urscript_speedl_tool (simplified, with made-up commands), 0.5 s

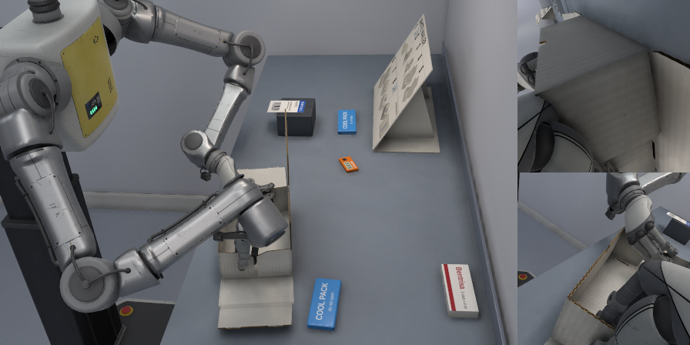R -114 939 1038, -21 98 2, -6 -3 100, 0, tips 17 39 133, 24 56 135, 7 55 135, -11 53 131. L -49 928 1268, 93 36 -1, 3 -4 100, 0, tips 17 -43 134, 26 -57 135, 7 -56 136, -11 -43 127. Base. Camera 988, -5 56 83, 100 8 0

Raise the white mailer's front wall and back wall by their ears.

right: speedl(in_tool([0.021, -0.001, -0.083, 0.00, 0.00, 0.00]), a=5)
right: rq_move(217)
right: set_thumb([-0.004, -0.018, 0.000])
right: set_index([0.001, 0.022, 0.001])
right: set_middle([0.000, 0.021, 0.000])
right: set_ring([-0.001, 0.024, 0.002])
left: speedl(in_tool([0.000, 0.000, 0.000, 0.00, 0.00, 0.00]), a=5)
left: rq_move(255)
left: set_thumb([0.000, 0.000, 0.000])
left: set_index([0.000, 0.000, 0.000])
left: set_middle([0.000, 0.000, 0.000])
left: set_ring([0.000, 0.000, 0.000])
set_base([0.000, 0.000, 0.000])
